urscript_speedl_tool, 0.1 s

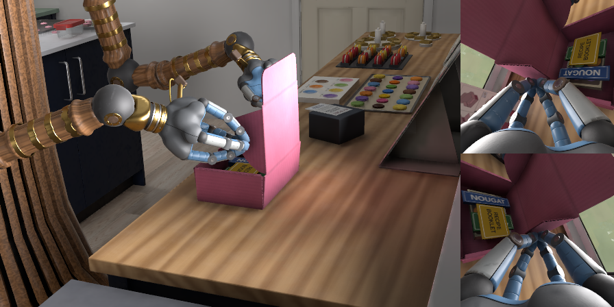R -4 457 1329, 85 42 30, 34 0 -94, 0, tips 0 -8 179, 10 1 181, -1 10 181, -11 0 179. L 105 459 1568, 34 42 -84, -93 0 -37, 3, tips 0 10 179, 8 -1 180, 0 -12 182, -8 -1 180. Base. Camera 1411, -2 34 94, 100 5 0

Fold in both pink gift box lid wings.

speedl(in_tool([0.012, 0.033, -0.021, 0.00, 0.00, 0.00]), a=5) # right
rq_move(255) # right
set_thumb([0.000, 0.020, -0.020]) # right
set_index([-0.030, 0.000, -0.030]) # right
set_middle([0.000, -0.020, -0.030]) # right
set_ring([0.030, 0.000, -0.030]) # right
speedl(in_tool([0.001, -0.044, -0.021, -0.06, 0.00, 0.03]), a=5) # left
rq_move(255) # left
set_thumb([0.000, -0.020, -0.030]) # left
set_index([-0.020, 0.000, -0.040]) # left
set_middle([0.000, 0.020, -0.040]) # left
set_ring([0.020, 0.000, -0.040]) # left
set_base([0.000, 0.000, 0.00])
